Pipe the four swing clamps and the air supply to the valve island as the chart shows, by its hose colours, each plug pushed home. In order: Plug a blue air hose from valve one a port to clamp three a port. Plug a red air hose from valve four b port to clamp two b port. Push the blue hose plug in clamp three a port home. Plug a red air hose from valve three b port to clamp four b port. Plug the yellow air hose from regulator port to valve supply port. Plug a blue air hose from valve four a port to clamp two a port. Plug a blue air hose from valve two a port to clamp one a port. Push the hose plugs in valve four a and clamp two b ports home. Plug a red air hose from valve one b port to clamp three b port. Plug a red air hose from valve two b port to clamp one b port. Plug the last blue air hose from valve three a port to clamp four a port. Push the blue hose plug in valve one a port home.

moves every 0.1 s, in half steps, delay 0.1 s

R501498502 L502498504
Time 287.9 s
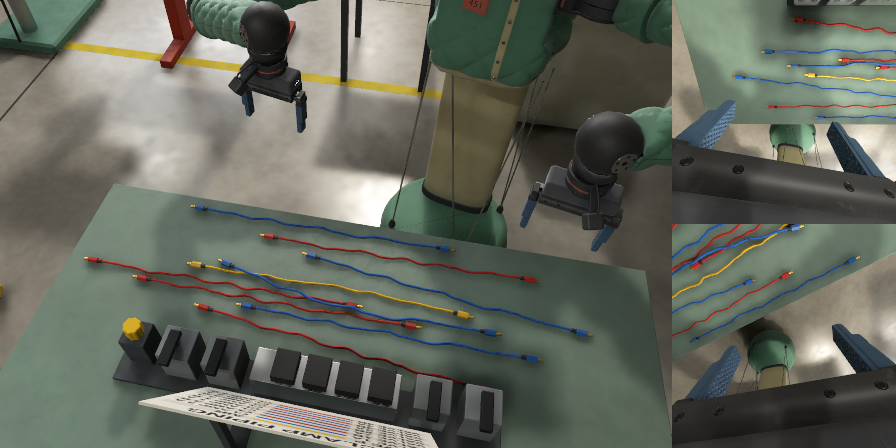C553 R475696470500600500409500542110e428693575 L603693394500600500409500542110e722651437

B501499500
B504497500
L500496500 B509493500
B513490500
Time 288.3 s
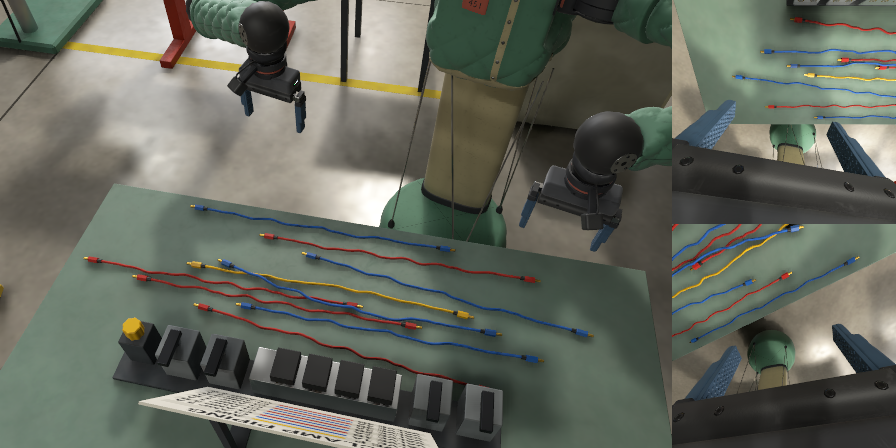C553 R474696469500600500409500542110e426693574 L601692393500600500409500542110e720651436

B517487501
B521484501
R500496504 B525481500
B527478500
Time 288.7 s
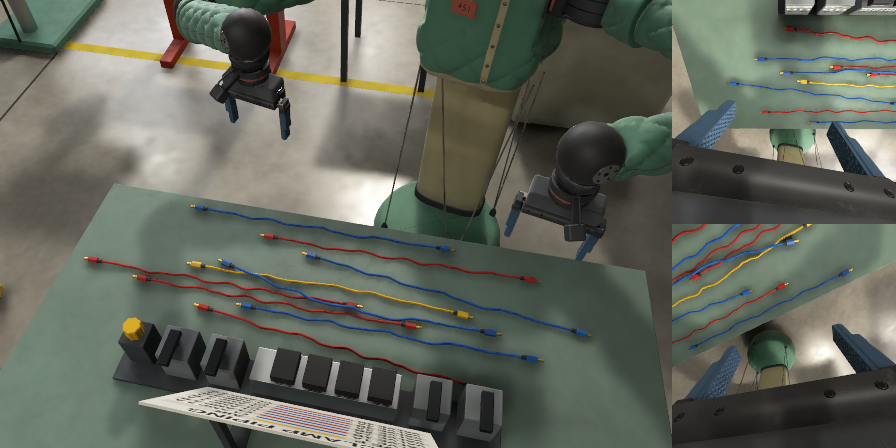C553 R464696464500600500409500542110e417693569 L592693388500600500409500542110e710651431

B529477500
B531476501
B531476500
B532475500
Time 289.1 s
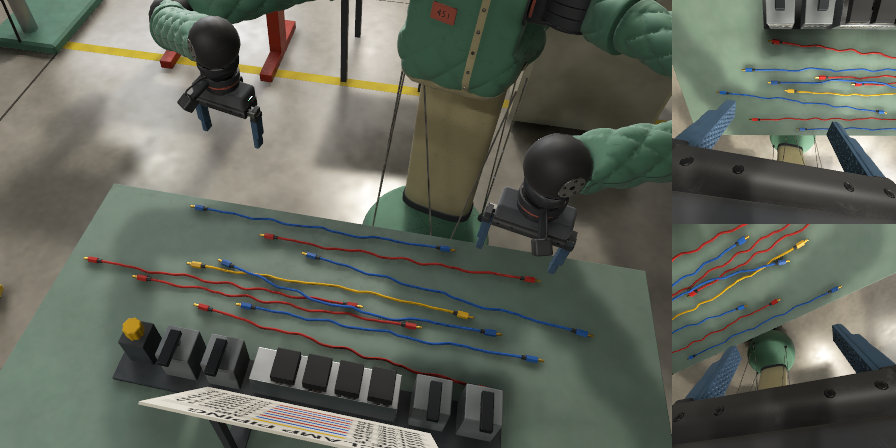C553 R452696458500600500409500542110e407693564 L580693382500600500409500542110e701651426

R501498502 B531477500
B529478501
B527479500
B524481500
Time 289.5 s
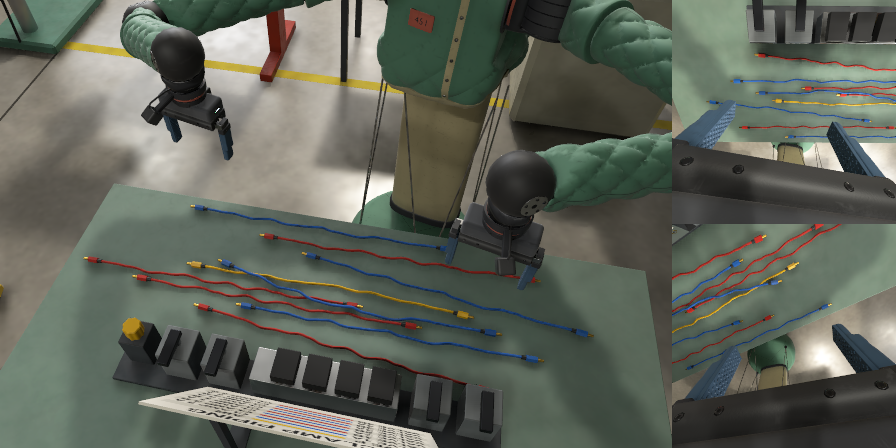C553 R437697449500600500409500541110e390693555 L565693374500600500409500541110e684651418

B522483500
B518486501
B513490500
B508494500
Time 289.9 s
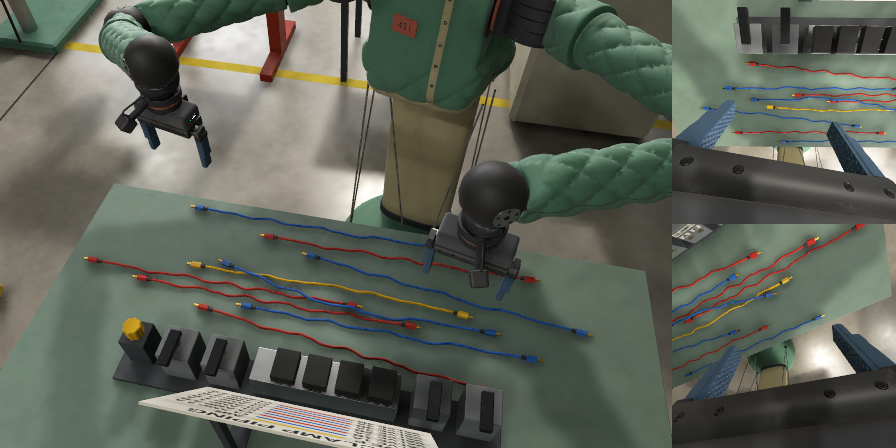C553 R428697445500600500409500541110e382693550 L556693369500600500409500541110e676650413

B504497500
hold
hold
hold
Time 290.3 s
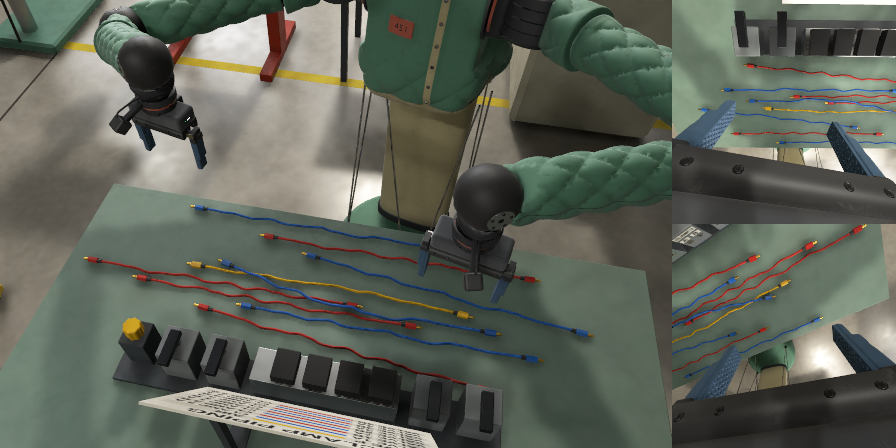C553 R428696445500600500409500541110e381693550 L556692369500600500409500541110e675650413

hold
R500504500498508501460e503500492 L501504502498492501460
R503508501498516501460e499492498 L505510506498482501460
R507522501496524502460e497486503 L515524513496472502460
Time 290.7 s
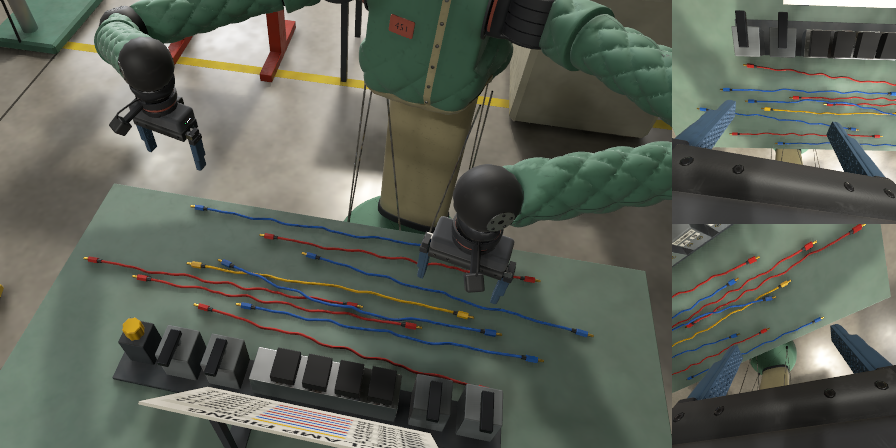C553 R428697444500600500411500546084e380692550 L556694369500600499407500536109e675651413

R513536499495532503460e496482506 L522538519495466503460
R515548495495536504460e493474510 L527550521494462501460
R516552492495536504476e495474504 L530556521494460501460
R515558493495536504500e499494498 L528562522494460501479
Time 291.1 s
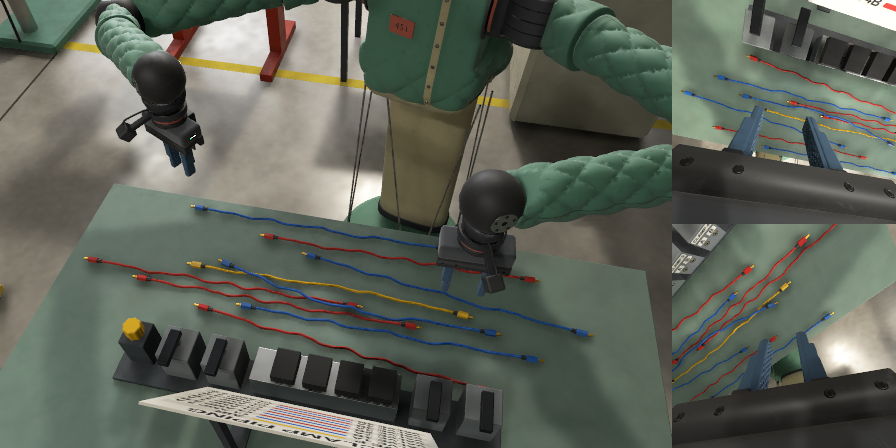C553 R430706443497600497423499564027e379688553 L560702372500600496401500514037e680653415

R515558493495536503500e505518491 L528560522496462500500
R515558493495536503500e507528486 L529560524496460500500
R515558495495536504500 L529558524494460501500
R515556495496536506500 L530560526495460498500
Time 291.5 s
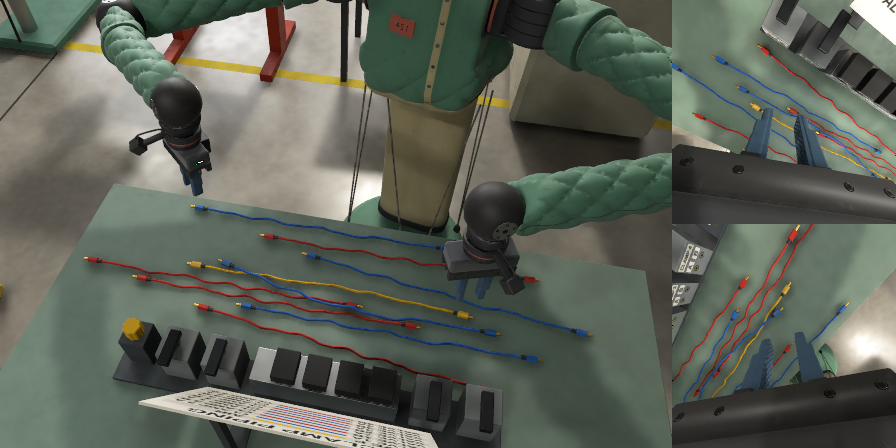C553 R433718441493600495442500581027e379688554 L566715376501600492401500485027e686658417

R515554495496536506500 L529558524495460498500
R515556495498536505500 L528558522495460498500
R515558495498534505500 L528560522495462498500
R516558492498536505500 L529560524495462498500e500520500
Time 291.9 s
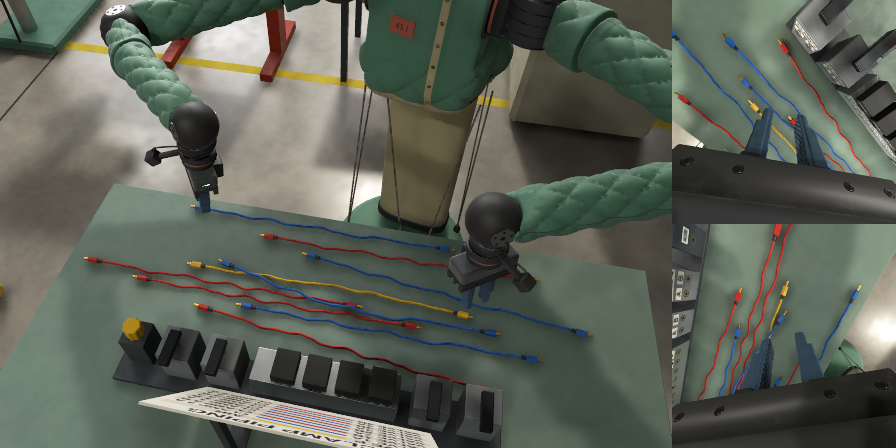C553 R436732440488599497467499594027e381695550 L572729381506599489411500455027e691664420

R515558493496536506500 L529560524495460498500
R514558496498536505500 L528556522494460496500
R514556496498536505500 L527558525496460495500
R513556494498536505500 L526560523496460495500
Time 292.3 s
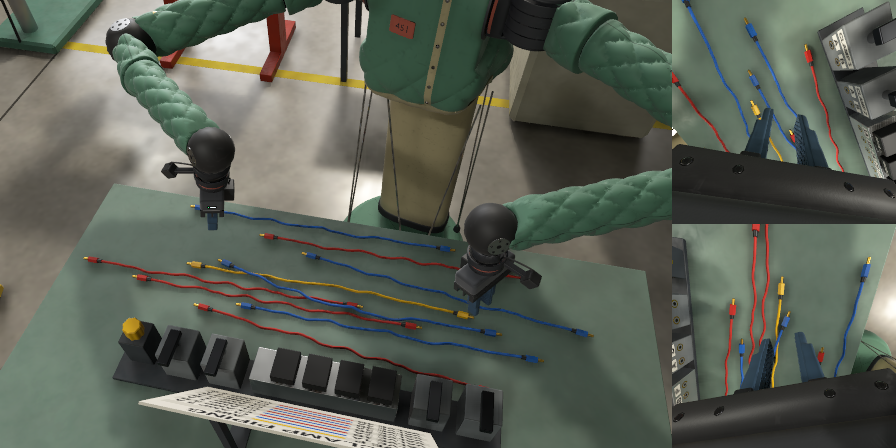C553 R439743438484599499490500599027e382700548 L577741385511599487425500434027e693667421

R513558494501536506500 L526560523496462495500
R514556496501534506500 L525560521496462495500
R512558497501534506500 L525560521497460495500e490520492
R510556498501536506500 L523560520497460495500
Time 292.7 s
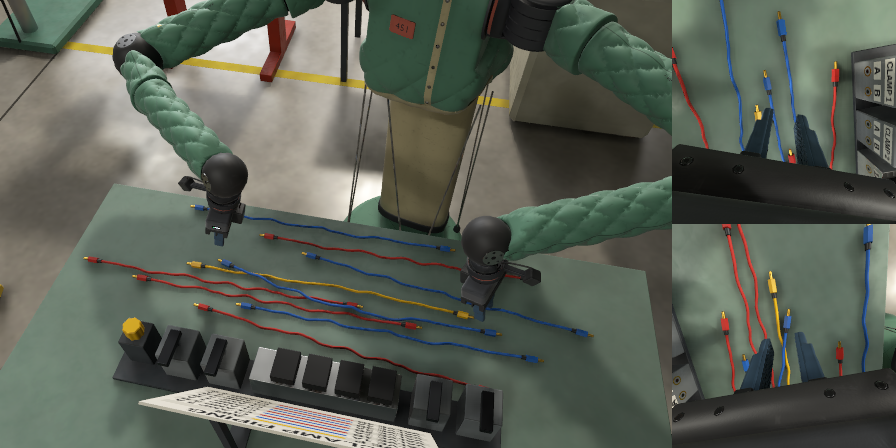C553 R442756437479598504518500598027e386708542 L584756390518598489449500414027e694673421

R510554498501536506500e521526468 L520556519497460495500
R508540498501534506500e515506471 L516546515497462495500
R504530500500532504500e511492471 L512534512498466496500
R503518501501522502500e507494477 L506520508498478496500
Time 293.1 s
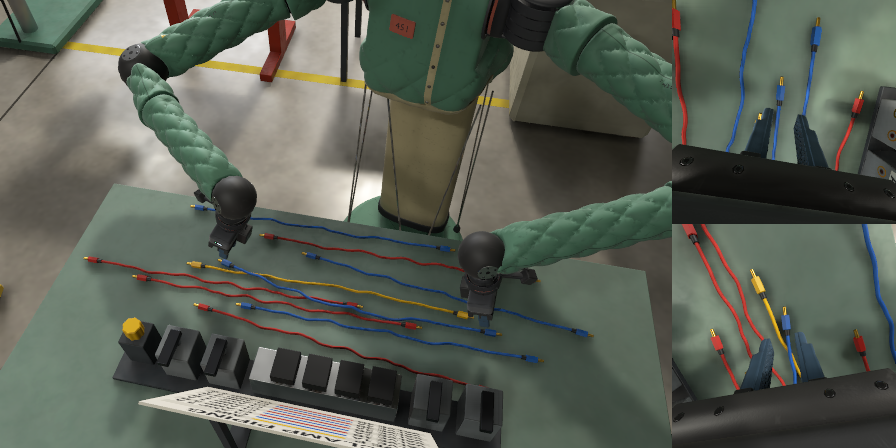C553 R444766436477597511542500591027e389710537 L587766392524597494474500403027e693676420

R499508503 L503508505499490498500
R501500502500502500500
hold
L499496503500500500500
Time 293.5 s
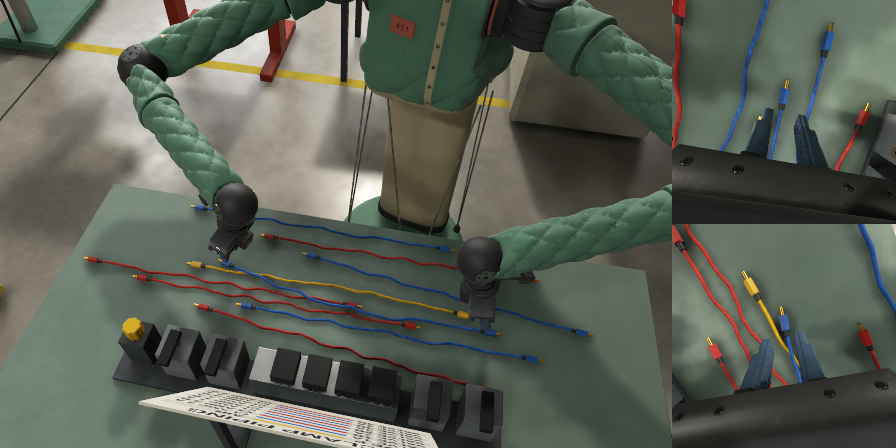C553 R444767436477597512546500589027e389710536 L587767393525597495478500402027e693677420

hold
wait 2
R498496505 L499494503
L498492505
hold
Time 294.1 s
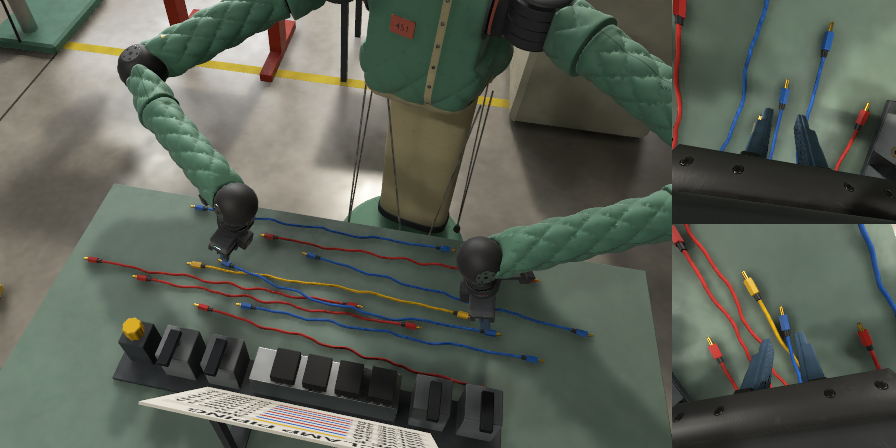C553 R444767436477597512546500589027e389710537 L587767393525597495478500402027e693677420

R499496503
hold
hold
R494502507500500500493 L503506501
R485508511 L507516501
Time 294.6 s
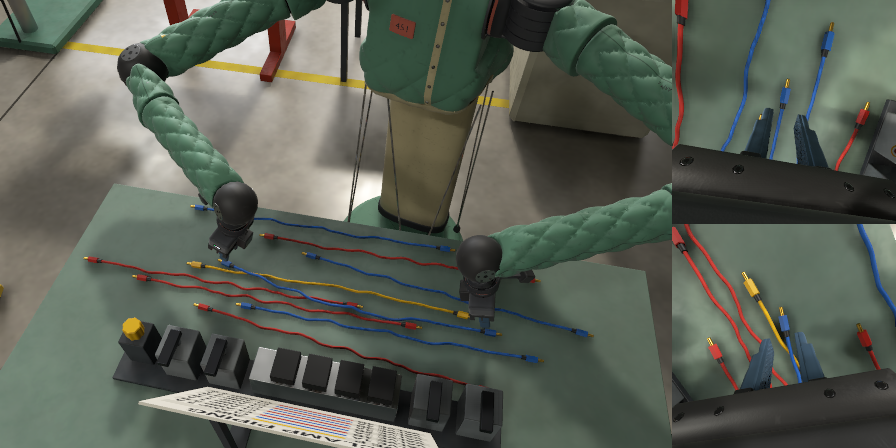C553 R444767436477597512546500589027e389710537 L587767393525597495478500402027e692677420

R475518518 L512530501
R467526524 L513540500
R467534524 L514548498500498500500
R470538521 L513548500
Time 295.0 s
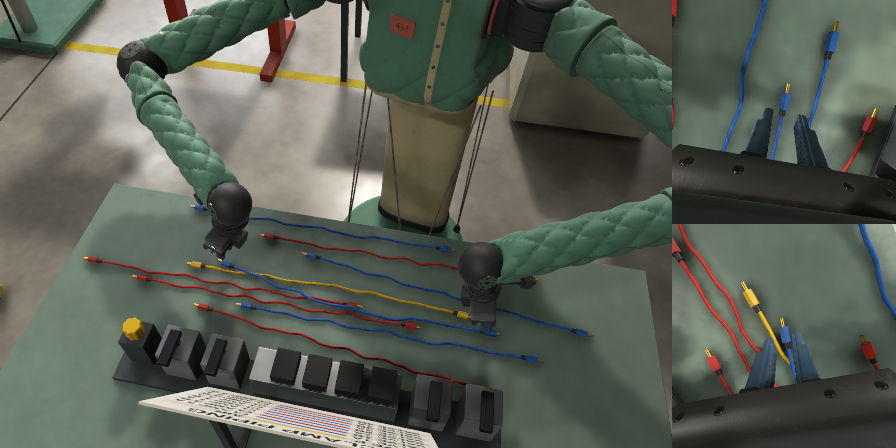C553 R438772439477597512546500589020e387711543 L590774392525597495478500402027e693681421

R476544515 L511540499
R484546512 L509532500
R491536509 L507518501
R494518505 L503506501
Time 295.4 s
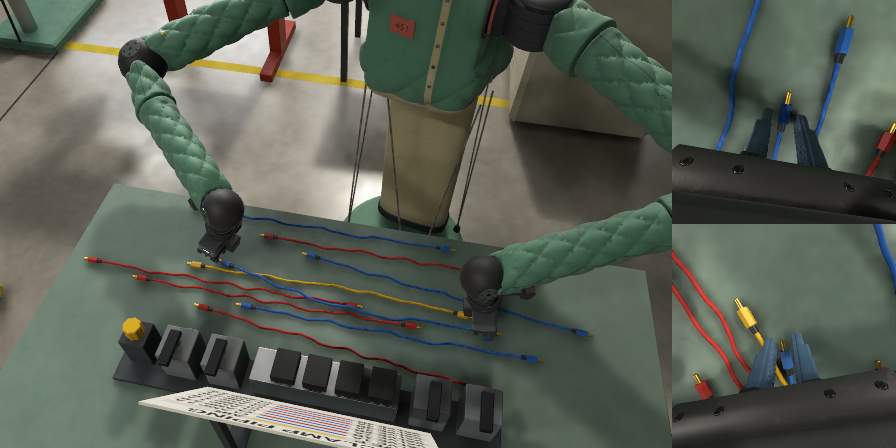C553 R434780442477597512546499589020e387713546 L592782392525597495479501402027e693683421

R497506503 L501500502
hold
hold
R500498500500500500504 L501500502500500500474
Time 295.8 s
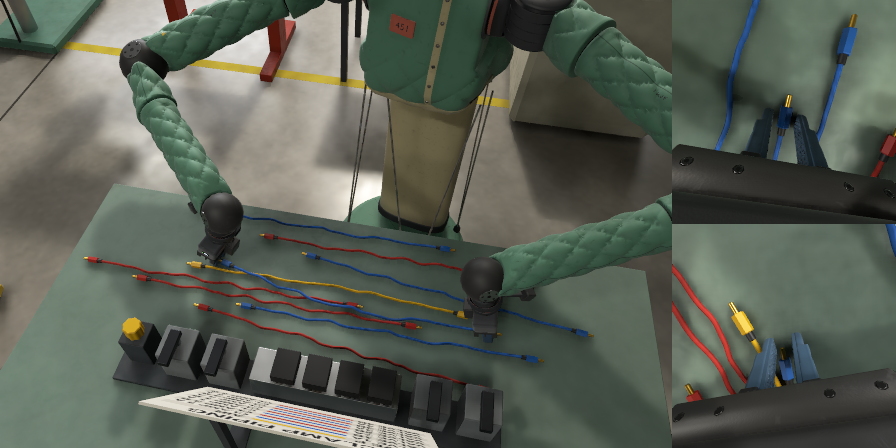C553 R433783442477597512546500589020e387714546 L592783392525597495479500402026e693684421

hold
hold
hold
hold
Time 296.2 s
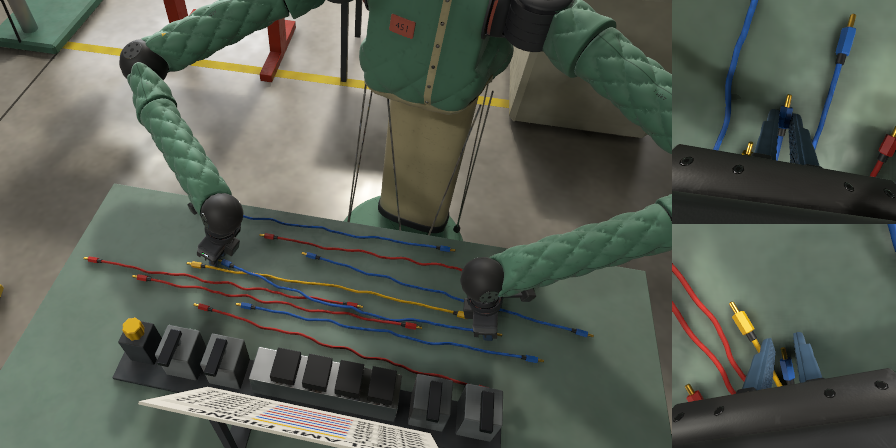C553 R433783442477597512546500589024e387714546 L592783391525597495479500402014e693684421

hold
R503496501
R505496497
R512498492
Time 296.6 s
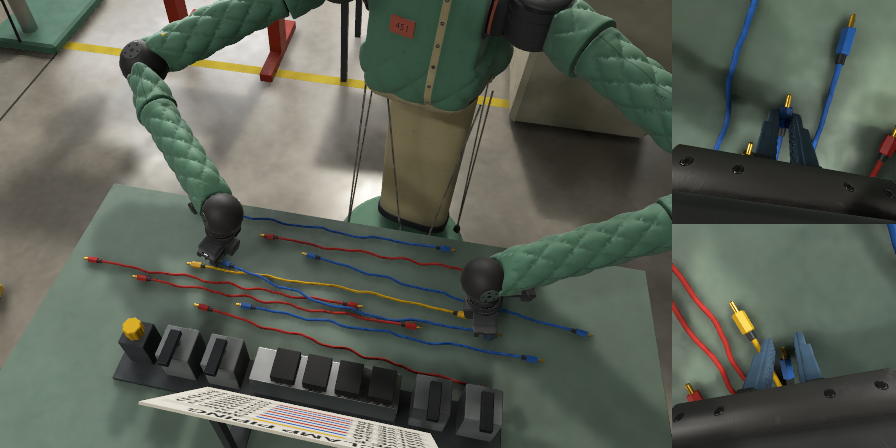C553 R434783442477597512546500589024e387714546 L592783392525597495479500402014e694684421

R521500488
R527500487
R528498489
R523500492
